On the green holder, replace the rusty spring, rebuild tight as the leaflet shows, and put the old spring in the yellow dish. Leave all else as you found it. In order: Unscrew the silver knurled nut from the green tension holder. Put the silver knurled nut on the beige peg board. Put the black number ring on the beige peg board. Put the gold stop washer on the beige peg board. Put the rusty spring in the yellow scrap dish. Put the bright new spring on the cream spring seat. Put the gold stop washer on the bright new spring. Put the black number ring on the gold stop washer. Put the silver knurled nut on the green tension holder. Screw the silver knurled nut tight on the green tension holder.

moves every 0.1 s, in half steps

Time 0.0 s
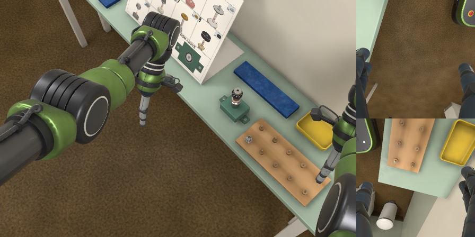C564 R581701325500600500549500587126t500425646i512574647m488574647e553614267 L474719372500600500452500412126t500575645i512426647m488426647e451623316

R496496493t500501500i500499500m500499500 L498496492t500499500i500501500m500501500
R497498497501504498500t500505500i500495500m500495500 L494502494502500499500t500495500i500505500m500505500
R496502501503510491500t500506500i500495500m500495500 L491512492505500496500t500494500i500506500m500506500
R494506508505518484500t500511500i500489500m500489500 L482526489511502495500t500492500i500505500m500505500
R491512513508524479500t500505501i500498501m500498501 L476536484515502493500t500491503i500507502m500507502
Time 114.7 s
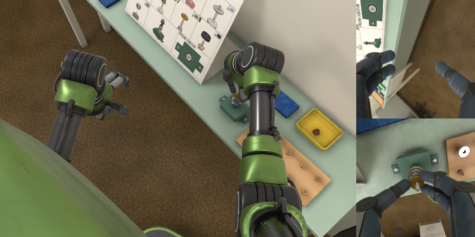C564 R531721377502600496551496414014t500484644i512515646m488515646e530654278 L449704369521582553452556433060t500539646i512462646m488462646e422660269

R499476498t500497500i500503500m500503500
R501460498t500496500i500504500m500504500
R501446498t500495500i500506500m500506500
R508444491t500495501m500505501
R523454474500506500500t500495501i500505500m500506500
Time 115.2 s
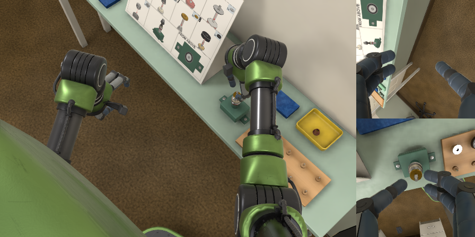C564 R531713377502600497551496414026t500478644i512521646m488521646e530654278 L449704369521582553452556433060t500539646i512462646m488462646e422660269

R544470453500514500500t500494501i500505500m500505500
R566498428500524500500i500504500m500504500
R578524413500530500500t500496500i500504500m500504500
R585550407498532499500
R582564412498532499500t500498500i500502500
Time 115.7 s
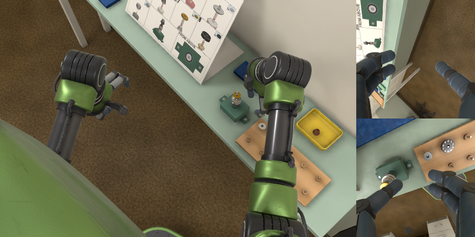C564 R545713363501600496536496407038t500472645i512527646m488527646e531659264 L449704369521582553452556433060t500539646i512462646m488462646e422660269

R572572422499530498500
R561572433500526500500
R544564451500518500500
R529552470500512500500
R516544483
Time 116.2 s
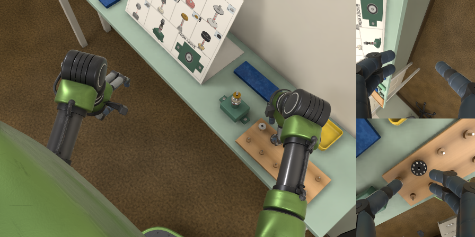C564 R557728350500600496519496402040t500471645i512528646m488528646e531661255 L449704369521582553452556433060t500539646i512462646m488462646e422660269

R508538491
R503526497
hold
R499502498
hold
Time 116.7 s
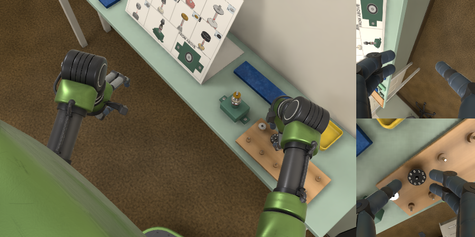C564 R558733350500600495518496402040t500471645i512528646m488528646e532661255 L449704369521582553452556433060t500539646i512462646m488462646e422660269

hold
R501510498
R503522497
R503526497
R501522498
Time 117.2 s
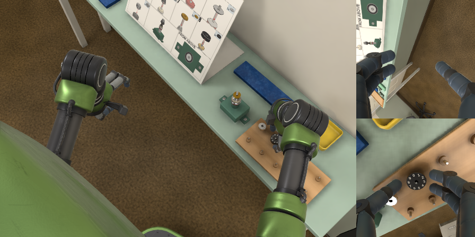C564 R559736349500600495518495402040t500471645i512528646m488528646e532661255 L449704369521582553452556433060t500539646i512462646m488462646e422660269

R499514498
hold
R499500498501498498500
Rt500504500i500497500m500497500
Rt500512500i500489500m500489500
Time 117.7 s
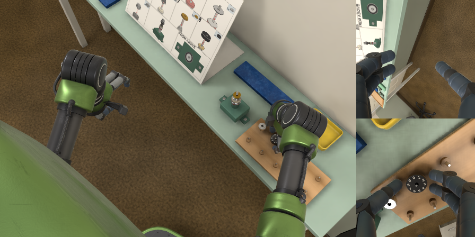C564 R559738349501600496519496402036t500473645i512526646m488526646e532661255 L449704369521582553452556433060t500539646i512462646m488462646e422660269

R499498498500500500500i500489500m500489500
Rt500502500i500499500m500499500
Rt500507497i500496498m500495498
Rt500514494i500490496m500490496
Rt500518492i500486495m500486495
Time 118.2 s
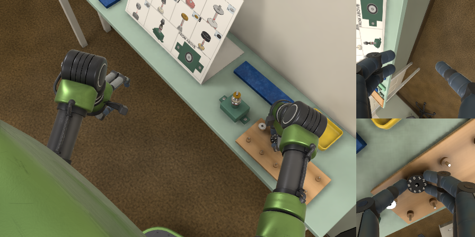C564 R559738349501600496519495402021t500481644i512519645m488520646e532661256 L449704369521582553452556433060t500539646i512462646m488462646e422660269

Rt500516493i500488496
Rt500516494i500488496m500486496
hold
Ri500487496
hold
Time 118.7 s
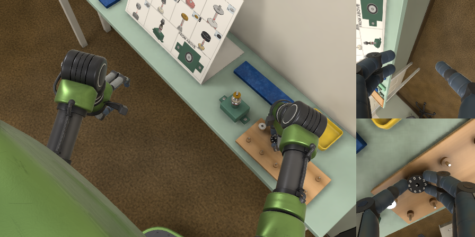C564 R559738349501600496519495402020t500481644i512519645m488519646e532661256 L449704369521582553452556433060t500539646i512462646m488462646e422660269

R499500498
R499494498
R499486498
R499474498
R499464496
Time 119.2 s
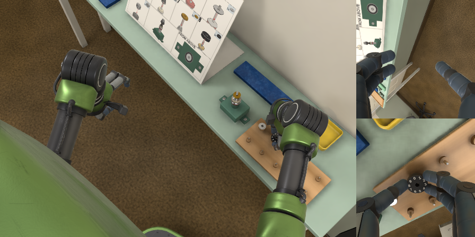C564 R559735349501600496519496402020t500482644i512519646m488519646e532661255 L449704369521582553452556433060t500539646i512462646m488462646e422660269

R498456499
R494448506500498500500
R479440521500492500500
R462434539500486500500
R445428554500478500500
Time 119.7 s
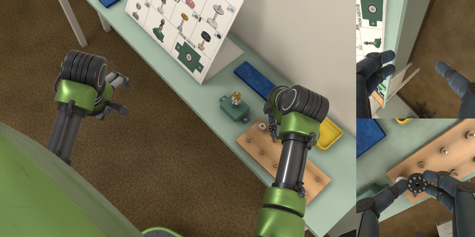C564 R555723353502600496524496403020t500482644i512519646m488519646e531661256 L449704369521582553452556433060t500539646i512462646m488462646e422660269

R438424563500474500500
R432424571501472502500
R425430575501470502500
R420448575499472502500
R424470571500474500500
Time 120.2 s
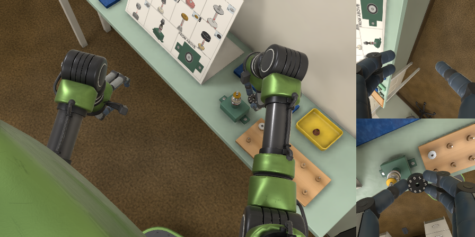C564 R539709369502600496544495410020t500482644i512519646m488519646e531657269 L449704369521582553452556433060t500539646i512462646m488462646e422660269

R436494559500480500500
R455512543500486500500
R474518525501492502500
R488518510
R497512503
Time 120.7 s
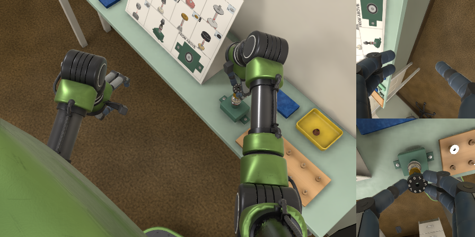C564 R532712377502600496551495414020t500482644i512519646m488519646e530654278 L449704369521582553452556433060t500539646i512462646m488462646e422660269

R499510498
hold
Rt500515495m500486495
hold
hold
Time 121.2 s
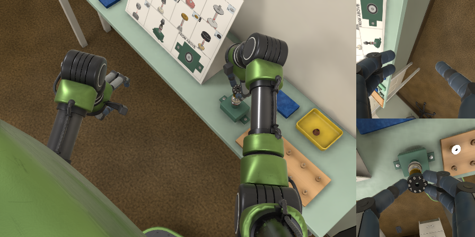C564 R531713377502600496551496414020t500481644i512519646m488519646e530654278 L449704369521582553452556433060t500539646i512462646m488462646e422660269

R499502498
R500506500
R501508502
R501506502
R502506499
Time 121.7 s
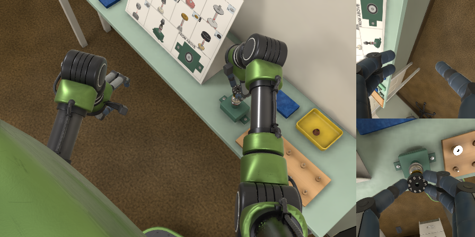C564 R532714378502600496551496414020t500481644i512519646m488519646e530653279 L449704369521582553452556433060t500539646i512462646m488462646e422660269

R501506498
R501508496
R499508496
R499510498
R500510500
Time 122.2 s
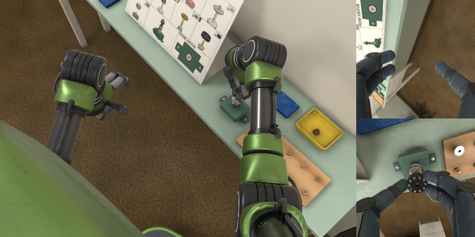C564 R532716378502600496551496414020t500481644i512519646m488519646e530653279 L449704369521582553452556433060t500539646i512462646m488462646e422660269

R500510500
R499512498
R499510498
R501510498
R501508498
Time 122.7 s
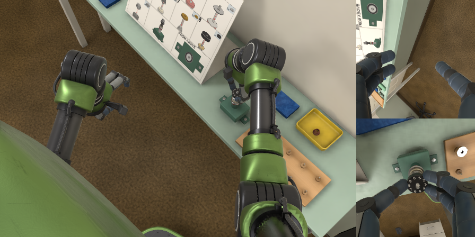C564 R532719378502600496551496414020t500482644i512519646m488519646e530653279 L449704369521582553452556433060t500539646i512462646m488462646e422660269

hold
R499498498
hold
hold
hold
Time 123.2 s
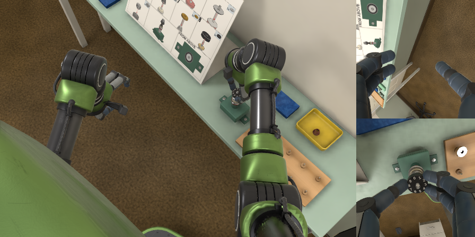C564 R532719378502600496551496414020t500482644i512519646m488519646e530653279 L449704369521582553452556433060t500539646i512462646m488462646e422660269

hold
hold
Rt500514495
Rt500507498i500494498m500493498
Rt500499500i500501500m500501500
R499496498t500498500i500502500m500502500
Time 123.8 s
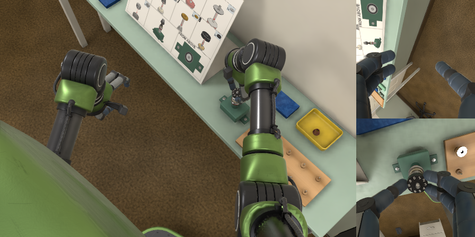C564 R532719378502600496551496414023t500480645i512520646m488521646e530653279 L449704369521582553452556433060t500539646i512462646m488462646e422660269

R499492498t500497500i500503500m500503500
R499478498t500497500i500503500m500503500
R501464496t500494500i500506500m500505500
R502452493m500505500
R509450487t500499500i500500501m500500501
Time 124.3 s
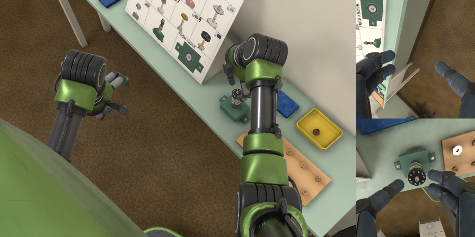C564 R532712377502600496551496414035t500474645i512526646m488526646e530654278 L449704369521582553452556433060t500539646i512462646m488462646e422660269

R529460466502500499500m500498500
R552474444502500501500m500497500
R573488425505500503500t500502500i500498499m500498499
R582498419t500507498i500494498m500494498
R573514425503500503500t500501500i500498500m500498500
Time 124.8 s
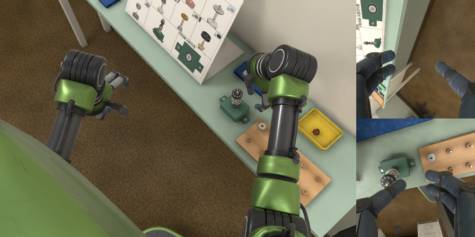C564 R544708365501600499551499414025t500479644i512521646m488521645e532658268 L449704369521582553452556433060t500539646i512462646m488462646e422660269

R557528441502500501500t500504499i500495499m500495499
R535544464t500497502i500502501m500502501
R518554482
R506560494
R501562496
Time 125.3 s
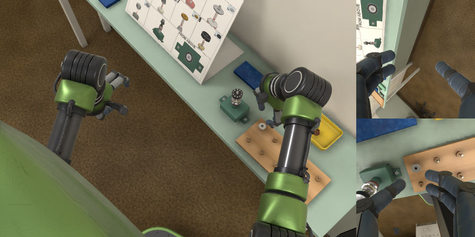C564 R551719359500600500551500414029t500476646i512522646m488522646e533659262 L449704369521582553452556433060t500539646i512462646m488462646e422660269

R497562497
R497560497
R496554499
R498546501
R498528501
